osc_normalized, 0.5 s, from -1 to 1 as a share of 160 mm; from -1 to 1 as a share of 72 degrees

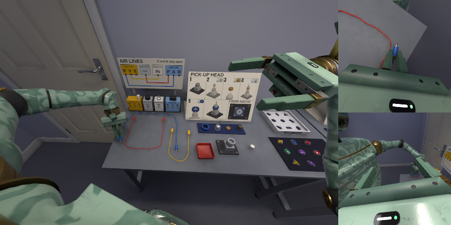R 395 -45 452, -43 90 -7, 89 44 11, 110. L 366 393 53, -37 -29 -89, -61 79 0, 12. Base. Camera 151 29 570, 65 25 -71, 36 -93 0

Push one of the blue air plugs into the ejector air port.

[0.000, 0.000, 0.000, 0.000, 0.000, 0.000, -1.00, 0.154, 0.080, 0.114, 0.007, 0.002, 0.429, 1.00, 0.000, 0.000, 0.000]
